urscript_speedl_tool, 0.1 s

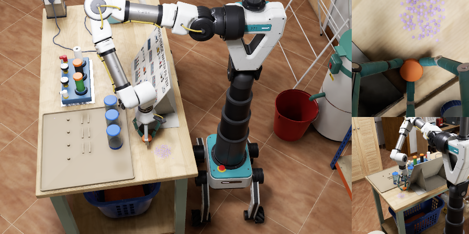R -108 1540 1107, 0 100 0, -87 0 -49, 37, tips 0 -21 199, 21 12 199, -25 15 199. Base. Camera 2414, 1 78 62, 100 -1 0

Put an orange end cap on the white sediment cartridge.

speedl(in_tool([-0.008, 0.002, -0.098, 0.00, 0.00, 0.00]), a=5)
rq_move(222)
set_thumb([0.000, 0.000, 0.000])
set_index([0.000, 0.000, 0.000])
set_middle([0.000, 0.000, 0.000])
set_base([0.000, 0.000, 0.00])
